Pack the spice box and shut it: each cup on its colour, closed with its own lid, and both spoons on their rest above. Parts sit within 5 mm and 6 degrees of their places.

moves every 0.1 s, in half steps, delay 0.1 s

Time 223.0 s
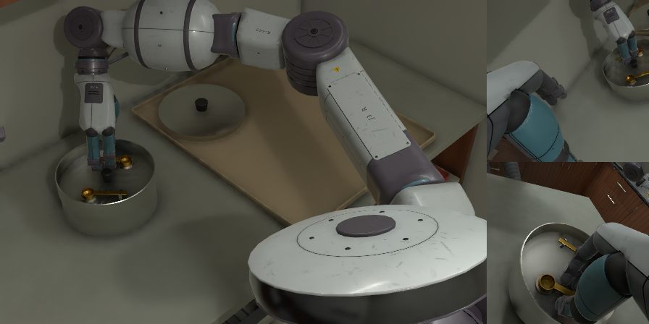C542 R432743521500600500501500400019t521538653i529577654m506577654e532680517 L395699450500600500525500403119t521514652i530370654m506370654e403713336

Rm500497500
hold
Rm500497500
hold
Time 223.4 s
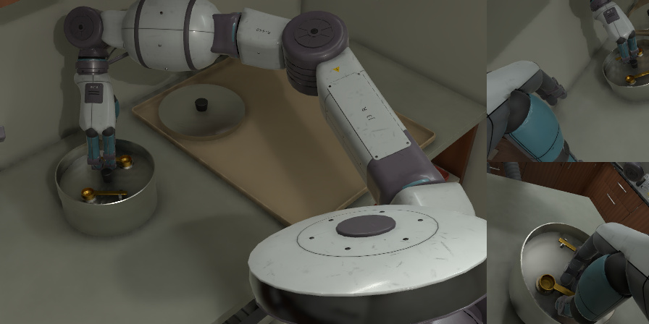C542 R432743521500600500502500400016t521538653i529577654m505573654e532680517 L395699450500600500525500403119t521514652i530370654m506370654e403713336

hold
hold
hold
hold
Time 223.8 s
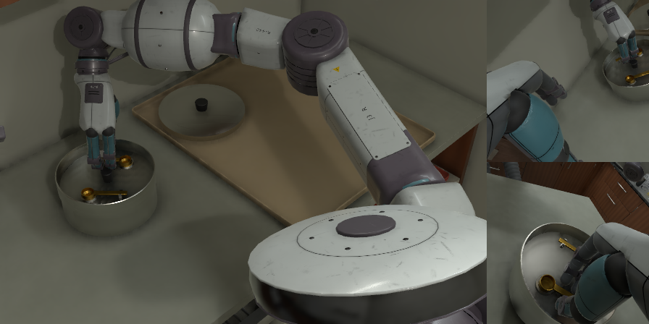C542 R432743521500600500502500400016t521538653i529577654m505571654e532680517 L395699450500600500525500403119t521514652i530370654m506370654e403713336

Rt500499500i500502500m500507500
R502496500
R502494500
R500490500
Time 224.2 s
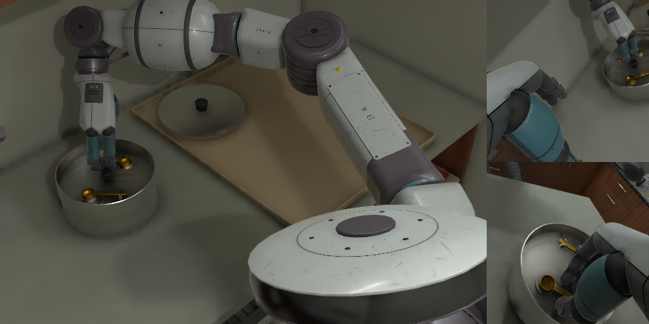C542 R432742521500600500502500400020t521538653i529579654m505577654e532679517 L395699450500600500525500403119t521514652i530370654m506370654e403713336

R500484500
R500478500
R500470500
R500464498
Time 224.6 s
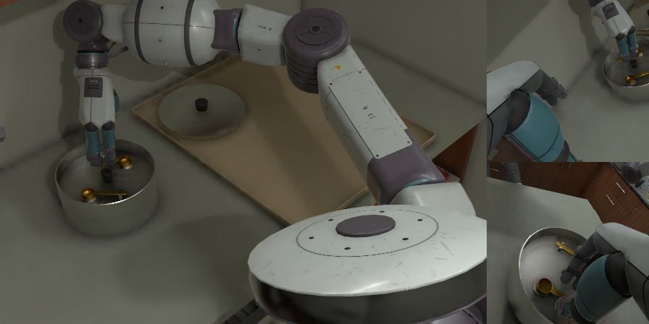C542 R432739521500600501502501400021t521537653i529579654m505578654e532678517 L395699450500600500525500403119t521514652i530370654m506370654e403713336

R500462498
R500466500
R498480500
hold
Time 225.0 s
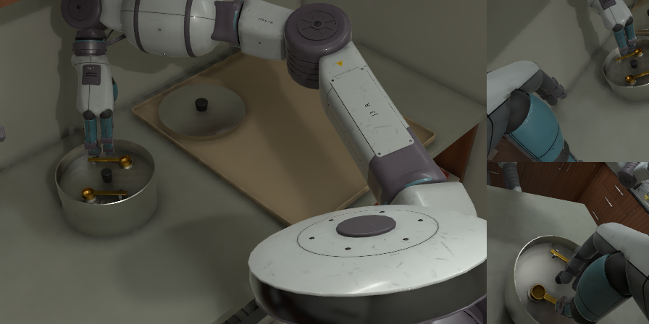C542 R432732521500600500501501400021t521537653i529579654m505578654e533675516 L395699450500600500525500403119t521514652i530370654m506370654e403713336

R500502500
hold
hold
hold
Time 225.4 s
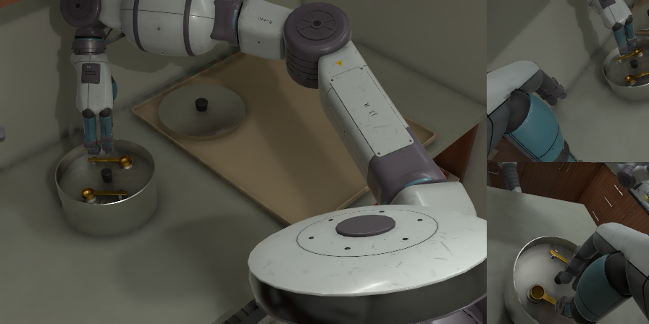C542 R432732521500600500501500400021t521537653i529579654m505578654e532675516 L395699450500600500525500403119t521514652i530370654m506370654e403713336

R502500502500502500500t500498500i500501500m501502500
R506500505500506500500t500495500i500505500m501506500
R511498507500512500500t500491500i500508500m500509500
R517496510498518500500t500489500i500510500m500510500
